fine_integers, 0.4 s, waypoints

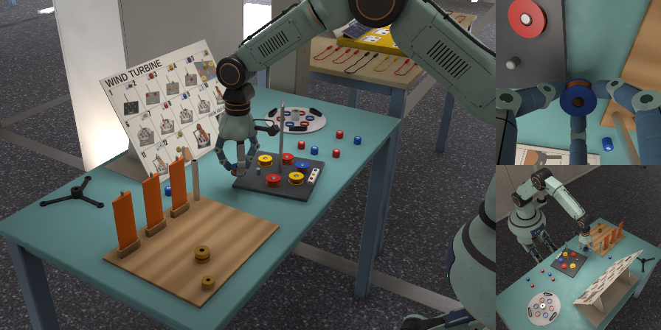R 562 50 80, 0 1 -100, 35 94 0, 31, tips 0 -24 147, 20 12 146, -20 12 146. Base. Camera -2 970 713, 44 -75 -50, -86 -50 0
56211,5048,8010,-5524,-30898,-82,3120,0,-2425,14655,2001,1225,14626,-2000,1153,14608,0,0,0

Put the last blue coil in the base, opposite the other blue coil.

56504,-2165,7168,-5526,-30911,-15,1657,0,-1035,14065,429,157,13757,-524,257,13835,0,0,0
